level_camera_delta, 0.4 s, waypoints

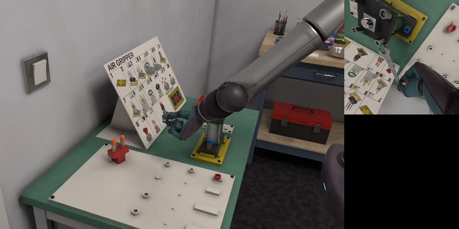R 12 456 857, -85 10 52, 10 99 -4, 0, tips 15 41 124, 16 54 126, 6 45 63, -10 43 56, -22 42 51. Base. Camera 588, 3 46 89, 100 -6 0

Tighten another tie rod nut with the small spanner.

R499501509498509502500t501510496i502486495m500500500r500499500l500500500 B500500500
